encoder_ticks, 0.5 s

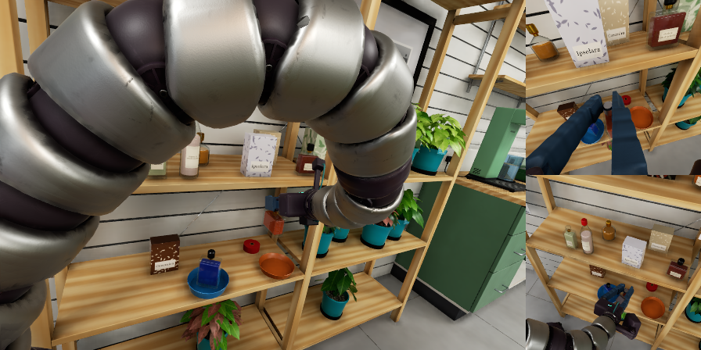R joints 34 13 15 25 56 19 49, 637 -158 917, 73 56 -40, 61 -79 1, 23. Torso joints 26. Camera -34 -264 1200, 93 23 -30, 28 -95 15
2434,2191,2214,2330,2688,2261,2609,23,26

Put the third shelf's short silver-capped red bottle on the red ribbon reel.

2286,2257,2262,2285,2746,2256,2553,0,26
